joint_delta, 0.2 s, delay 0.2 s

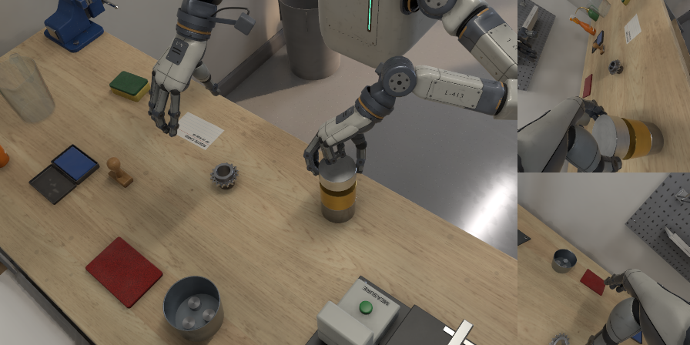R joints 102 23 -74 86 -113 93 -121, 530 -46 311, 0 0 -100, 100 0 0, 96, tips 15 -12 123, 21 106 124, 4 106 125, -13 107 122, -28 104 102. L joints 37 70 -38 140 57 -67 1, 381 167 143, 31 21 -93, -57 82 0, 68, tips 16 -7 125, 24 -89 125, 6 -90 125, -10 -43 56, -22 -42 51. Torso joints 648. Camera 908 556 995, -39 -47 -79, -65 75 -12

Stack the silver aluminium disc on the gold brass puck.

R500501500501500500500500 L484502493494483517497485t501464494i499519499m500519497r500500500l501501501
